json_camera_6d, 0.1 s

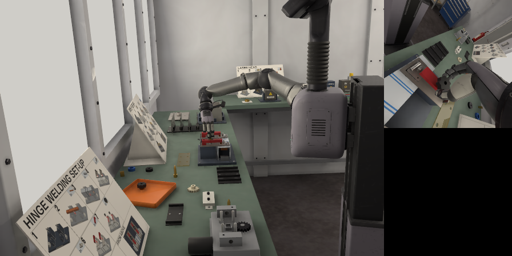R 83 34 1589, 5 97 25, 0 25 -97, 30, tips 13 15 105, 20 58 106, 5 57 105, -9 34 55. Base. Camera 1403, -5 -97 -25
{"arm": {"position": [0.083, 0.034, 1.589], "rotation": [0.999, -0.050, -0.017, -0.004, 0.249, -0.968], "gripper": 0.030, "thumb": [0.013, 0.015, 0.105], "index": [0.020, 0.058, 0.106], "middle": [0.005, 0.057, 0.105], "ring": [-0.009, 0.034, 0.055]}, "base": [0.000, 0.000, 0.000]}

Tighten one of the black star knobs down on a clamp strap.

{"arm": {"position": [0.083, 0.034, 1.589], "rotation": [0.972, 0.007, -0.234, -0.228, 0.253, -0.940], "gripper": 0.012, "thumb": [0.014, 0.031, 0.102], "index": [0.019, 0.048, 0.104], "middle": [0.005, 0.051, 0.103], "ring": [-0.009, 0.034, 0.054]}, "base": [0.000, 0.000, 0.000]}
